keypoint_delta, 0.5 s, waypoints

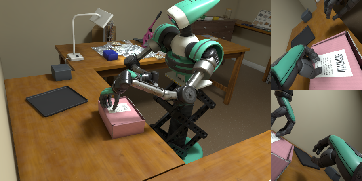R -49 582 1198, -80 56 -22, -52 -83 -23, 12, tips 15 33 124, 23 61 126, 6 60 125, -10 40 66, -21 39 60. L -74 615 1011, -1 100 1, 67 2 -74, 20, tips 15 -29 124, 21 -65 125, 4 -65 125, -12 -65 122, -27 -67 109. Base. Camera 1525, 4 46 89, 100 -8 0

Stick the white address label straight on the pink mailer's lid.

R499501499497496499502503501t499500500i500500500m500500500r500501499l500500499 L502492500507500501490500496t498501500i500500500m500498501r500500500l500500500 B500500500
